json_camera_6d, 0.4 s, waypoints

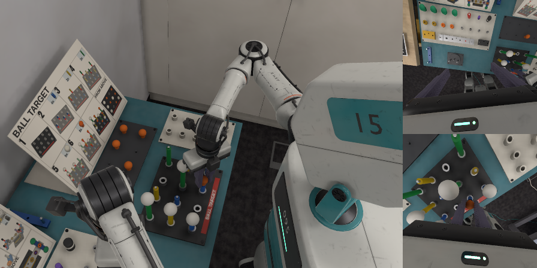R 7 142 1161, -6 60 80, 86 -38 35, 25. L -147 237 730, -6 60 80, -4 -80 60, 128. Camera 1949, 6 -60 -80
{"right": {"position": [0.007, 0.142, 1.161], "rotation": [-0.510, -0.703, 0.496, 0.858, -0.377, 0.349], "gripper": 0.025}, "left": {"position": [-0.147, 0.237, 0.730], "rotation": [-0.998, -0.005, -0.069, -0.037, -0.799, 0.600], "gripper": 0.128}}

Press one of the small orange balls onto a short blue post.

{"right": {"position": [0.007, 0.148, 1.169], "rotation": [-0.510, -0.703, 0.495, 0.858, -0.376, 0.349], "gripper": 0.000}, "left": {"position": [-0.147, 0.237, 0.730], "rotation": [-0.998, -0.005, -0.069, -0.037, -0.799, 0.600], "gripper": 0.128}}
